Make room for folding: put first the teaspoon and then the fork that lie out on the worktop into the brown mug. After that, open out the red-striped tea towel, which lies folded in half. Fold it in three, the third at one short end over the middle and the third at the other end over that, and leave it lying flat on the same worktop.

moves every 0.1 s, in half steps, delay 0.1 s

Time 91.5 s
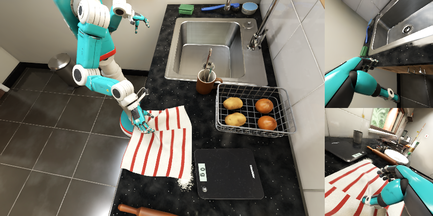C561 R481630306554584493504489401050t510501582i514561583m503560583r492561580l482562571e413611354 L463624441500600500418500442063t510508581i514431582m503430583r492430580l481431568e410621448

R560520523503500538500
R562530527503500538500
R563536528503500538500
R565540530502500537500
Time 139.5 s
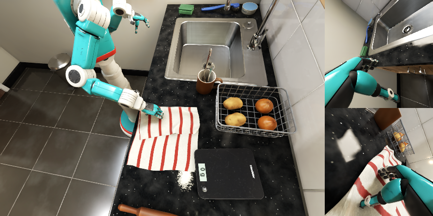C561 R478653327502600494600498496060t509495582i514565583m503566583r492566580l481566569e412605348 L463624441500600500418500442063t510508581i514431582m503430583r492430580l481431568e410621448

R499500518500520500500
R501500523500522500500t502501500
R501500523500522500500
R501498520501520499500t503502500
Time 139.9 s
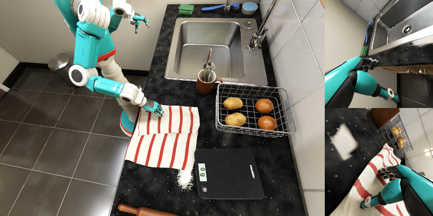C561 R478653331501600494598498483060t508495582i514565583m503566583r492566580l481566569e411609353 L463624441500600500418500442063t510508581i514431582m503430583r492430580l481431568e410621448

R501498514501516499500
R499500510500510500500t503501500
hold
hold
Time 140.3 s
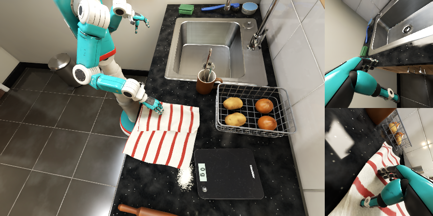C561 R479653334500600495596498473059t510497582i514565583m503566583r492566580l481566569e412612357 L463624441500600500418500442063t510508581i514431582m503430583r492430580l481431568e411621448

hold
hold
Rt502499500
R499502499
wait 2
Rt501500501
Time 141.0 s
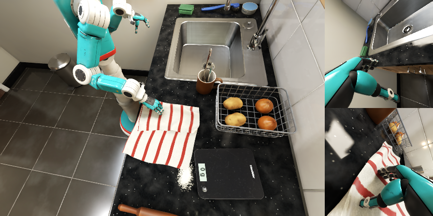C561 R479653334500600495596498473060t511496582i514565583m503565583r492566580l481566569e412612357 L463624441500600500418500442063t510508581i514431582m503430583r492430580l481431568e411621448

hold
hold
R496502504499496499500
R498502509499494499500t500499500
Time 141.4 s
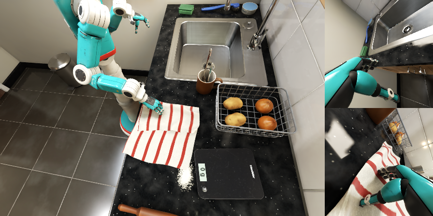C561 R479653334500600494597498474059t510497583i514565583m503566583r492566580l481566569e412612357 L463624441500600500418500442063t510508581i514431582m503430583r492430580l481431568e411621448

R498502514500490500500
R499502518501488499500
R499502521500486497500t503499500
R501502523499486499500
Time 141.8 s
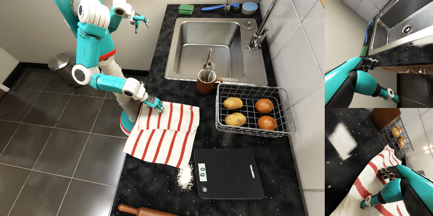C561 R479653337501600495598498480060t508495582i514565583m503565583r492566580l481566569e411612357 L463624441500600500418500442063t510508581i514431582m503430583r492430580l481431568e411621448

R499500518500490500500t504500500i500501500
R499500513501492499500t505501500
R499502507
Rt504502500
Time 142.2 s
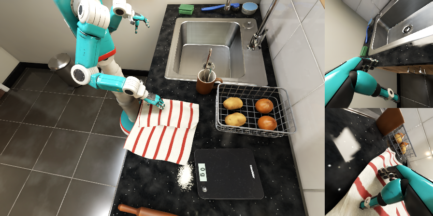C561 R480653340501600495599498488062t509494581i514566583m503566583r492566580l481566569e411611357 L463624441500600500418500442063t510508581i514431582m503430583r492430580l481431568e411621448

hold
Rt504503501
hold
R499500501t503503501m500500499
Rt503504501
R497498503
R499498504500502500500
R499498510500504500500m500500501
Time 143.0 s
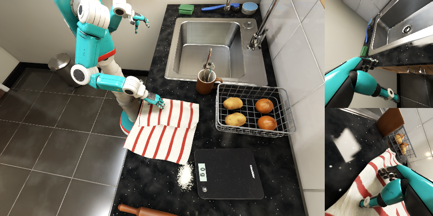C561 R480653340501600495599498488060t511496582i514566583m503566582r492566580l481566569e411611357 L463624441500600500418500442063t510508581i514431582m503430583r492430580l481431568e411621448

R499498518499508499500
R498498523499510499500
R500498524500510500500t501501501
R500500524500508500500e499508516
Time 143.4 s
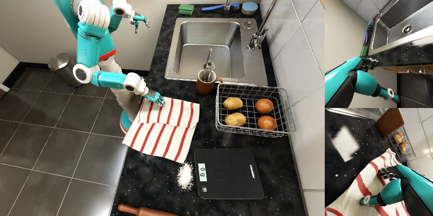C561 R480653344501600494598498481058t512498583i514566583m503566583r492566580l481566569e411614361 L463624441500600500418500442063t510508581i514431582m503430583r492430580l481431568e411621448

R500500524500508500500t500500501e498506514
R499500521501508499500e498504511
R498500517501508499500t500499500i500499501r500497500l501497501e498502509
R498500511t500507501i500495501m500498500r500495500l501496502e499500504
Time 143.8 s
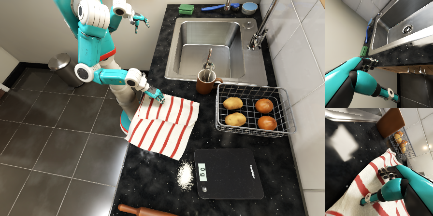C561 R480653349501600495597498476058t510498583i514566583m503566583r492565580l481565570e410615364 L463624441500600500418500442063t510508581i514431582m503430583r492430580l481431568e411621448

R497500506t500515501i500491501m500496500e499500501
Rt501523501i500487501m500494500
Rt501518500i500491500r500498500l500498501
Rt501508500i500497500r500497500l500498501
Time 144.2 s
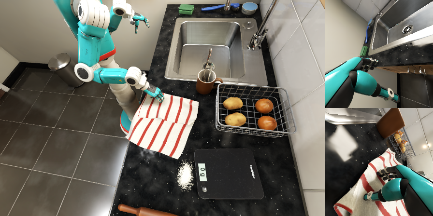C561 R480653349500600495597498475036t509512584i514555584m503560583r492561580l482562571e410615364 L462624441500600500418500442063t510508581i514431582m503430583r492430580l481431568e411621448

Rt501498499i500502499m500500499l500498501
Rt501494499r500497500l500497501
Rt501493499i500503499m500501500r500497500
Ri500501499m500499500r500496500l500496500
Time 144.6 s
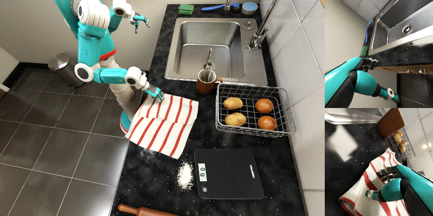C561 R480653349500600495597498475037t509511583i514556583m503560582r492558580l482559572e410615364 L463624441500600500418500442063t510508581i514431582m503430583r492430580l481431568e411621448

Rt501496499i500499499m500497500r500495500l500496500
Ri500499500l500497500
Ri500498500m500497500r500496500l500497500
Rt500499500i500498500m500497500r500496500l500496500
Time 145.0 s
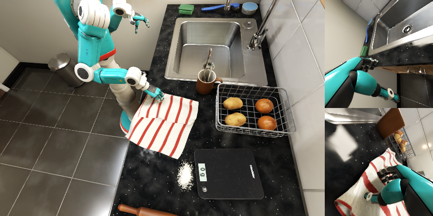C561 R480653349501600495597498475040t510507582i514556583m503558582r492553580l482554572e410615364 L463624441500600500418500442063t510508581i514431582m503430583r492430580l481431568e411621448

hold
Ri500498500
Rt500499500i500500501m500500501r500501501l500501500
Rt500493500i500506501m500506501r500508501l500506499e498496493
R496500502t500487499i500513500m500513500r500515501l500514497
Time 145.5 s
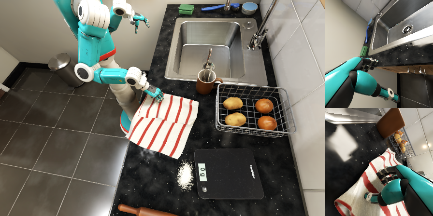C561 R480653349501600495597498475038t510507582i514555583m503555583r492550580l482551572e410614363 L463624441500600500418500442063t510508581i514431582m503430583r492430580l481431568e410621448

R494502500t500486499i500514499m500513500r500517500l500516496e497494489
Rt500488498m500509499r500513499e498492487
Rt501491498e499492486
Rt501493498l500502499
